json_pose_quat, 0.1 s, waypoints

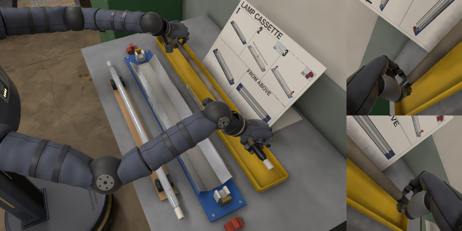R 773 -417 80, 15 -34 -93, 99 4 15, 9, tips 15 29 124, 15 62 126, 7 44 63, -10 42 57, -22 42 51. L 751 129 81, 13 36 -93, -99 -4 -15, 8, tips 15 -32 124, 15 -65 125, 7 -45 63, -10 -41 57, -22 -41 51. Base. Camera 386 -701 779, 23 56 -79, 92 -38 -1
{"right": {"position": [0.773, -0.417, 0.080], "rotation": [0.179, 0.690, 0.698, -0.070], "gripper": 0.009, "thumb": [0.015, 0.029, 0.124], "index": [0.015, 0.062, 0.126], "middle": [0.007, 0.044, 0.063], "ring": [-0.010, 0.042, 0.057], "little": [-0.022, 0.042, 0.051]}, "left": {"position": [0.751, 0.129, 0.081], "rotation": [0.177, -0.717, 0.670, 0.077], "gripper": 0.008, "thumb": [0.015, -0.032, 0.124], "index": [0.015, -0.065, 0.125], "middle": [0.007, -0.045, 0.063], "ring": [-0.010, -0.041, 0.057], "little": [-0.022, -0.041, 0.051]}, "base": [0.000, 0.000, 0.000]}

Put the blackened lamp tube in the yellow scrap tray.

{"right": {"position": [0.777, -0.417, 0.069], "rotation": [0.184, 0.690, 0.697, -0.064], "gripper": 0.000, "thumb": [0.017, 0.047, 0.119], "index": [0.018, 0.045, 0.119], "ring": [-0.010, 0.041, 0.058], "little": [-0.021, 0.041, 0.051]}, "left": {"position": [0.755, 0.130, 0.070], "rotation": [0.183, -0.717, 0.669, 0.069], "gripper": 0.000, "thumb": [0.016, -0.049, 0.119], "index": [0.017, -0.049, 0.120], "middle": [0.007, -0.045, 0.062], "ring": [-0.011, -0.042, 0.056], "little": [-0.022, -0.042, 0.051]}}
